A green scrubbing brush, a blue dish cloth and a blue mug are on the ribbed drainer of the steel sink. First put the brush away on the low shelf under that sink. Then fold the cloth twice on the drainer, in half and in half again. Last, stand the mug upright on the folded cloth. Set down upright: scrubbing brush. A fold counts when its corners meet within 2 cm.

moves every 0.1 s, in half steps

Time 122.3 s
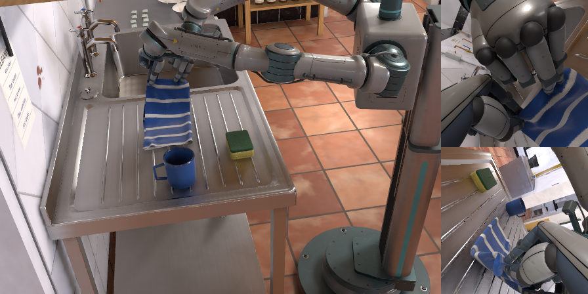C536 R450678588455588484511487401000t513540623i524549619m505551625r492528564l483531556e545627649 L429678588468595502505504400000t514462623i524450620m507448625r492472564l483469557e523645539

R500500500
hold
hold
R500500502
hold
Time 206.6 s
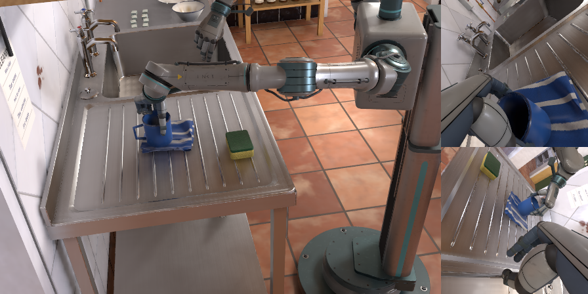C536 R472674620472594518464507407020t515530622i524565623m506565623r491531578l482532570e570598654 L436691545496600498541500409070t515499623i524414623m507414623r492471564l483469556e529642514

L500510500
L500510500e502512494
L500498500e500500500
hold
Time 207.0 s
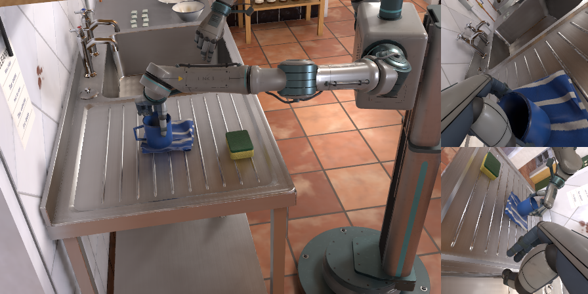C536 R473674620472594518464507407020t515530622i524565623m506565623r491531578l482532570e570598654 L436691545496600498541500409070t515499623i524414623m507414623r492471564l483469556e529642514

hold
hold
hold
hold
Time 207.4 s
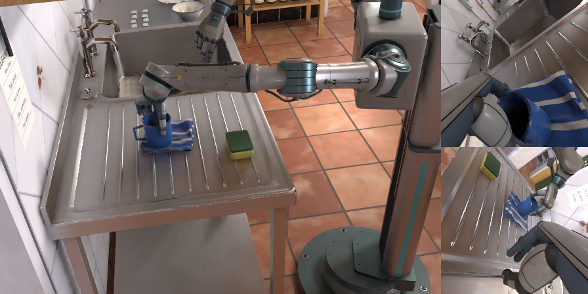C536 R473674620472594518464507407020t515530622i524565623m506565623r491531578l482532570e570598654 L436691545496600498541499409070t515499623i524414623m507414623r492471564l483469556e529642514

L500502500t500482499i500510500m499509499r500500499
Lt500492500i500504500m500504500
Lt500501500i500499500m500499500r499500500
Lt500503500i500497500m500497500r499500500
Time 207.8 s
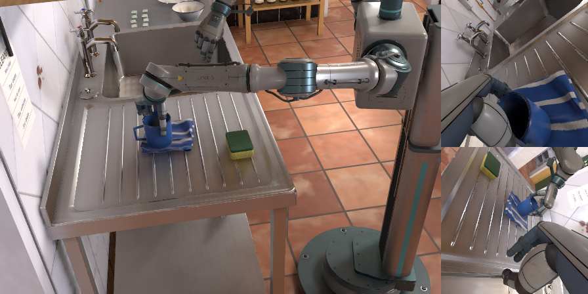C536 R473674620472594518464507407020t515530622i524565623m506565623r491531578l482532570e570598654 L436691545496600498541500409073t515500623i524412622m507413623r492471564l483469556e529642514

Lt500505500i500496500m500496500r500500499
Lt500512499i499487498m500485500r500500503l500500506
Lt500510499i499482495m500484500r500499507l500500505
Lt500505499i500487496r500499505l500499509
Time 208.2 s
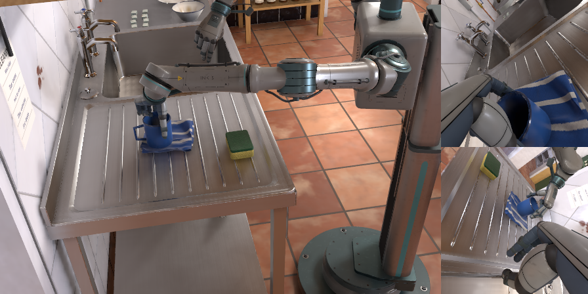C536 R472674620472594518464507407020t515530622i524565623m506565623r491531578l482532570e570598654 L436692545496600498541500409093t515511622i523397619m507398623r492471570l482469561e529642514

Li500496499r500499503l500499505
Lt500499500r500499503l500500506
Lt500499500r500499503l500500505
Lr500499503l500499506
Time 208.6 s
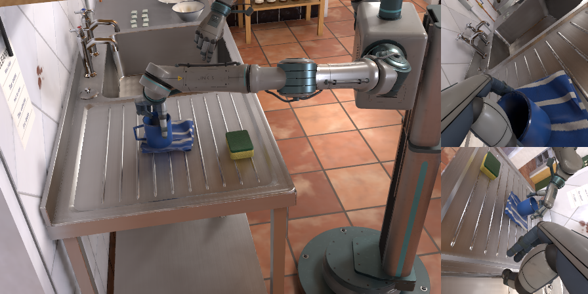C536 R472674620472594518464507407020t515530622i524565623m506565623r491531578l482532570e570598654 L436692545496600498541500409093t515511622i523396619m507395623r492469575l482469567e529642514

Lr499499503l500499502
Lr499499503l500499502
hold
Lr500500501
Ll501499501
L500494500
L500488500
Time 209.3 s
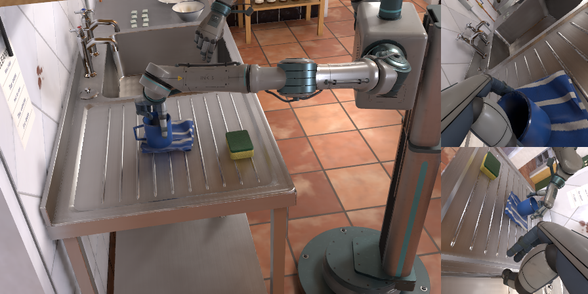C536 R472674620472594518464507407020t515530622i524565623m506565623r491531578l482532570e570598654 L436691545496600498541500409093t515510622i523396619m507395623r491468578l482468570e529642514

L502476500
L502464500
L502452502
L504446502
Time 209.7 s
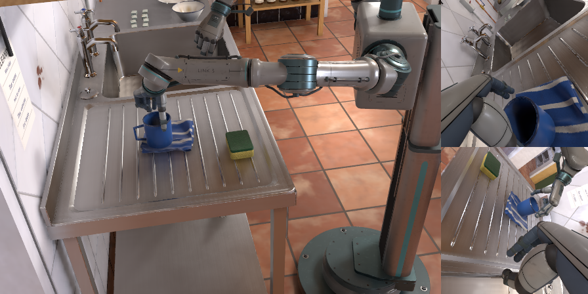C536 R472674620472594518464507407020t515530622i524565623m506565623r491531578l482532570e570598654 L436684545496600498541500409093t515510622i523396619m507395623r491468579l482468570e530639515

L516444500
L528448496
L546450491
L562452489
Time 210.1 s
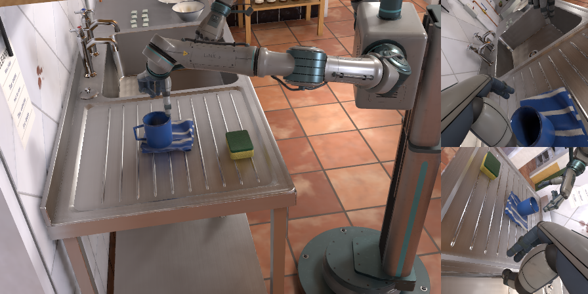C536 R472674620472594517464507407020t515530622i524565623m506565623r491531578l482532570e570598654 L442672545496600498541500409093t515510622i523396619m507395623r491468579l482468570e535632509

L574456487
L580458487
L578462487
L568466489
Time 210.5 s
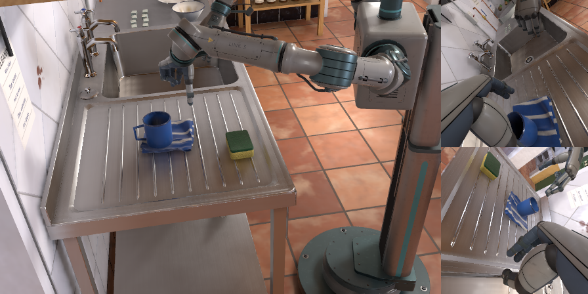C536 R473674620472594517464507407020t515530622i524565623m506565623r491531578l482532570e570598654 L458663542495600498541500409093t515510622i523396619m507395623r491468579l482468570e549627496

L550476491
L532484495
L514494498
hold
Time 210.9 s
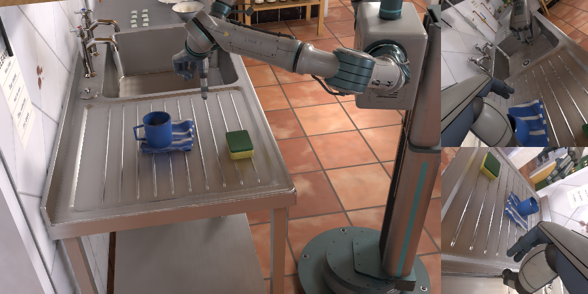C536 R473674620472594517464507407020t515530622i524565623m506565623r491531578l482532570e570598654 L466659541496600498541500409093t515510622i523396619m507395623r491468579l482468570e554627491

L500500500
hold
hold
hold
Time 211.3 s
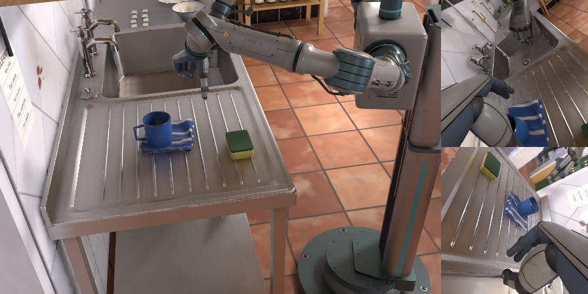C536 R473674620472594518464507407020t515530622i524565623m506565623r491531578l482532570e570598654 L466659541496600498541500409093t515510622i523396619m507395623r491468579l482468570e554627491

hold
hold
hold
hold
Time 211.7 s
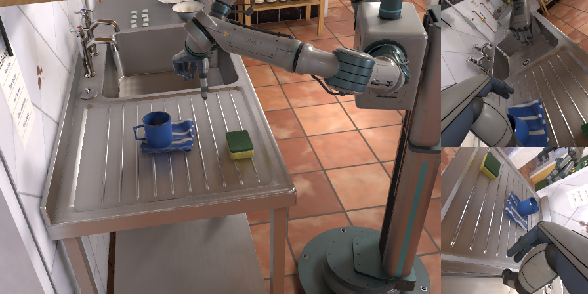C536 R472674620472594518464507407020t515530622i524565623m506565623r491531578l482532570e570598654 L466659541496600498541500409093t515510622i523396619m507395623r491468579l482468570e554627491

done
